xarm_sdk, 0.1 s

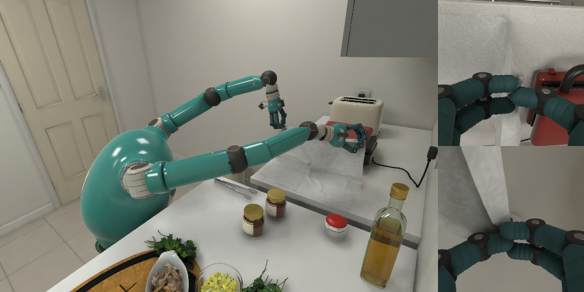R 919 -167 201, 97 -1 -25, 23 40 89, 0, tips 0 -6 129, 12 -1 129, -12 3 131. L 677 76 183, 25 -10 -96, 69 71 11, 0, tips 0 9 129, 12 -3 130, -12 -3 130. Camera 304 -970 614, 6 90 -43, 99 -10 -7
right.set_servo_cartesian([919.3, -166.9, 200.8, 105.6, 23.2, 96.0])
right.set_gripper_position(0)
right.move_thumb(0.0, -6.4, 129.2)
right.move_index(11.5, -1.0, 129.1)
right.move_middle(-11.5, 2.9, 130.6)
left.set_servo_cartesian([677.3, 75.8, 182.9, 173.7, 14.2, 134.1])
left.set_gripper_position(0)
left.move_thumb(0.0, 8.5, 128.8)
left.move_index(11.5, -2.6, 130.3)
left.move_middle(-11.5, -2.6, 130.5)

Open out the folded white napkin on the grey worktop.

right.set_servo_cartesian([914.1, -173.7, 172.2, 109.2, 23.2, 97.1])
right.move_thumb(0.0, 0.3, 125.0)
right.move_index(11.5, -3.9, 127.0)
right.move_middle(-11.5, -3.9, 126.8)
left.set_servo_cartesian([672.4, 71.4, 154.8, 175.0, 12.2, 134.4])
left.move_thumb(0.0, 1.6, 124.6)
left.move_index(11.5, 3.1, 127.0)
left.move_middle(-11.5, 2.5, 127.6)
